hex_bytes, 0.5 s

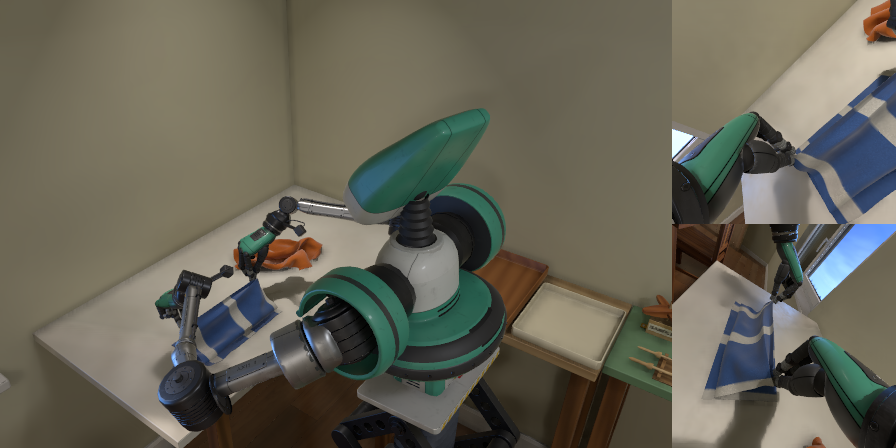R -238 976 1352, -14 99 -8, -83 -16 -53, 0, tips 14 42 125, 25 53 127, 5 47 126, -10 43 56, -22 42 51. L -388 979 1152, -4 100 4, 70 6 -71, 0, tips 15 -39 126, 24 -50 125, 8 -49 127, -10 -43 56, -22 -42 51. Base. Camera 1072, 0 51 86, 100 0 0

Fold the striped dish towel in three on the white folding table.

80B8057E9800800800FFF8008008008008008008008008008008008008008008007FF8087EB804807800FFF800800800800800800800800800800800800800800800800800800
